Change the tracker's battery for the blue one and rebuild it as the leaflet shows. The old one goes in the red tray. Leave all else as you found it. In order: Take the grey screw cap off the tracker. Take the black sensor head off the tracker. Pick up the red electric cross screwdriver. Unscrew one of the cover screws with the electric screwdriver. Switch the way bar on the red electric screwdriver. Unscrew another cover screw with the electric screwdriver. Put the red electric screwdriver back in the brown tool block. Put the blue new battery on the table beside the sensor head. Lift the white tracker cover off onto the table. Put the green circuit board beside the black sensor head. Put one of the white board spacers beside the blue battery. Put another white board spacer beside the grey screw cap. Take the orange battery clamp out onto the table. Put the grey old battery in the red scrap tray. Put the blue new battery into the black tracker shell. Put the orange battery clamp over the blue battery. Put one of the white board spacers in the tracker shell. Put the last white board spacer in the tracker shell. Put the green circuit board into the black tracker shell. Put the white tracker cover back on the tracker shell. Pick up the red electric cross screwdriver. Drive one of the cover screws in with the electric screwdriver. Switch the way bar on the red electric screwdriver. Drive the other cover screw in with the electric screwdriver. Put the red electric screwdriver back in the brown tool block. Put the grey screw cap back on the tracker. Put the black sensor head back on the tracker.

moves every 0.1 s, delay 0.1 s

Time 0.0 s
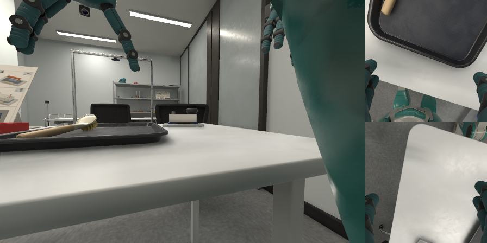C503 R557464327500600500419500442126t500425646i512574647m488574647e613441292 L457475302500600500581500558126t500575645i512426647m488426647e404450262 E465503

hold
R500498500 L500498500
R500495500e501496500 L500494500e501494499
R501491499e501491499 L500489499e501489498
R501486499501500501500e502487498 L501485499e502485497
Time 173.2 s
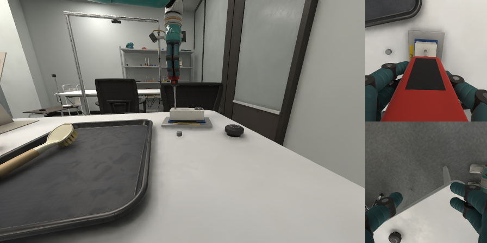C517 R596495279504599516462516409065t500459646i512541647m488541647e634451209 L492490382502600499504501600036t500525645i512472646m488473646e441447330 E522517

L499504500
hold
hold
hold
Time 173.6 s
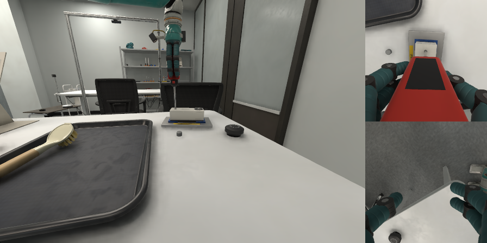C517 R596495279504599516462516409065t500459646i512541647m488541647e634451209 L492490382502600499504501600036t500525645i512472646m488473646e441447330 E522517

hold
hold
hold
hold
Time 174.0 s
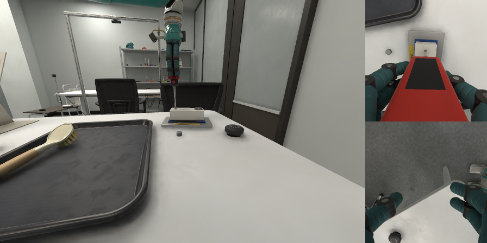C517 R596495279504599516462516409065t500459646i512541647m488541647e634451209 L492490382502600499504501600035t500525645i512472646m488473646e441447330 E522517

hold
hold
hold
hold
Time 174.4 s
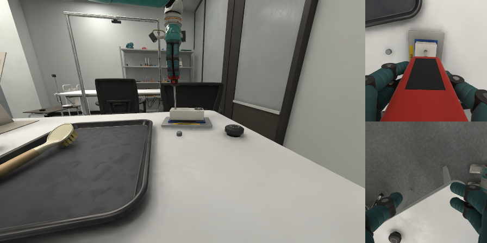C517 R596495279504599516462516409065t500459646i512541647m488541647e634451209 L492490382502600499504501600035t500525645i512472646m488473646e441447330 E522517

hold
hold
hold
hold
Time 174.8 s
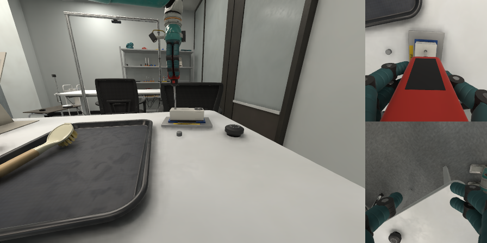C517 R596495279504599516462516409065t500459646i512541647m488541647e634451209 L492490382502600499504501600036t500525645i512472646m488473646e441447330 E522517

hold
hold
hold
hold
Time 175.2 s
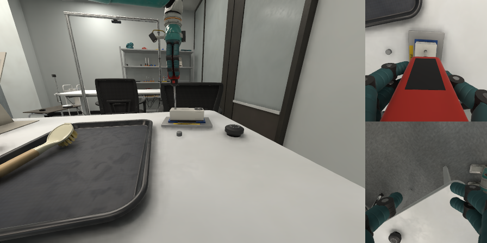C517 R596495279504599516462516409065t500459646i512541647m488541647e634451209 L492490382502600499504501600035t500525645i512472646m488473646e441447330 E522517

hold
hold
hold
hold
